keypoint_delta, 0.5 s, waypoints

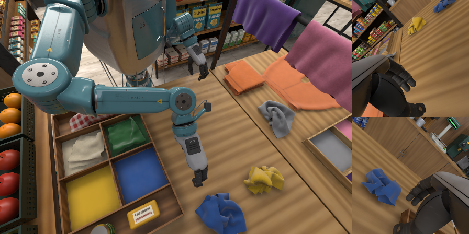R 75 487 124, 4 99 -13, 29 -14 -95, 50, tips 15 15 125, 21 79 126, 5 80 126. L 118 526 570, 6 100 -6, -70 9 70, 36, tips 15 -21 124, 21 -72 125, 4 -72 125. Base. Camera 1379, 3 85 53, 100 -4 0

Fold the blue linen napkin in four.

R493506482500500504498499494t500500500i500500500m500500500 L500500500497500503503499497t500500500i500500500m500500500
